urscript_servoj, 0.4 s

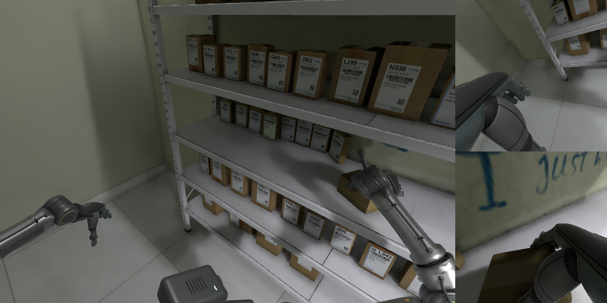R joints 45 125 105 84 -102 115, 413 -631 948, 67 -4 -74, -6 -100 1, 110, tips 18 -8 148, 25 117 149, 6 122 149, -15 136 138, -33 115 126. L joints 22 136 124 119 -54 37, 442 406 755, 0 0 -100, -100 0 0, 114, tips 18 13 147, 25 -124 148, 5 -124 149, -15 -125 145, -33 -123 122. Torso joints 152. Camera -238 -99 1515, 85 -2 -52, -4 -100 -2
servoj([0.7827, 2.1737, 1.8355, 1.4690, -1.7783, 2.0151]) # right
rq_move(9) # right
set_thumb([0.018, -0.008, 0.148]) # right
set_index([0.025, 0.117, 0.149]) # right
set_middle([0.006, 0.122, 0.149]) # right
set_ring([-0.015, 0.136, 0.138]) # right
set_little([-0.033, 0.115, 0.126]) # right
servoj([0.3852, 2.3684, 2.1630, 2.0710, -0.9415, 0.6494]) # left
rq_move(0) # left
set_thumb([0.018, 0.013, 0.147]) # left
set_index([0.025, -0.124, 0.148]) # left
set_middle([0.005, -0.124, 0.149]) # left
set_ring([-0.015, -0.125, 0.145]) # left
set_little([-0.033, -0.123, 0.122]) # left
set_torso([0.152])

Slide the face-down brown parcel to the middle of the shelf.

servoj([0.7729, 2.2373, 1.8873, 1.5821, -1.6978, 2.0365]) # right
rq_move(42) # right
set_thumb([0.016, 0.009, 0.151]) # right
set_index([0.025, 0.107, 0.150]) # right
set_middle([0.005, 0.116, 0.150]) # right
set_little([-0.033, 0.114, 0.127]) # right
servoj([0.3842, 2.3690, 2.1621, 2.0723, -0.9404, 0.6485]) # left
